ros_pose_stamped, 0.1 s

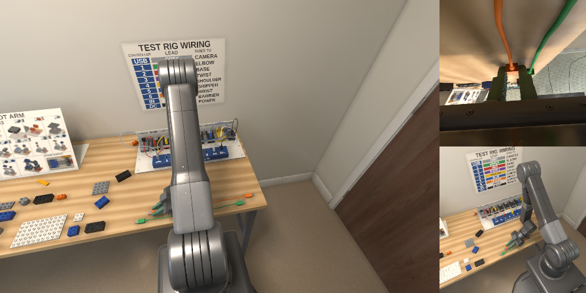R 342 160 17, 0 79 -61, -100 1 0, 16. Base. Head -12 44. Camera -88 -17 755, 70 -15 -70, -21 -98 0
pose: {position: {x: 0.3420, y: 0.1596, z: 0.0165}, orientation: {x: -0.633, y: 0.638, z: 0.311, w: 0.311}}
gripper: {position: 0.0161}
base: {forward: 0.0000, left: 0.0000, turn_left: 0.000}
head: {pan: -0.209, tilt: 0.769}

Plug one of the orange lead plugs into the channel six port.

pose: {position: {x: 0.3432, y: 0.1595, z: 0.0299}, orientation: {x: -0.633, y: 0.638, z: 0.310, w: 0.310}}
gripper: {position: 0.0000}
head: {pan: -0.207, tilt: 0.767}
